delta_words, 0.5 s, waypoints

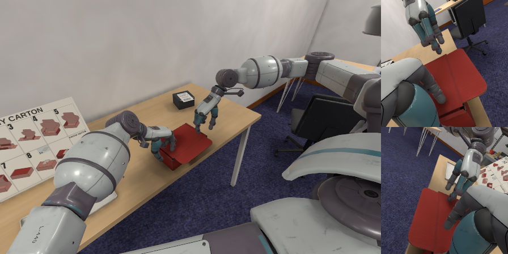R 65 531 658, -4 99 -11, -85 -9 -52, 31, tips 22 22 153, 22 94 155, 9 55 93. L -109 567 535, 12 99 0, -64 8 -76, 29, tips 21 -23 153, 22 -91 155, 9 -54 93. Base. Camera 1480, 0 62 78, 100 1 0

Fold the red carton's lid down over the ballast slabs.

R left 2 down 12 near 89 tipnear 2 cw 16 tipleft 10 open 1t500501500i500500500m500500500 L right 0 tipaway 0 open 1t500500500i500498500m499500500 B500500500
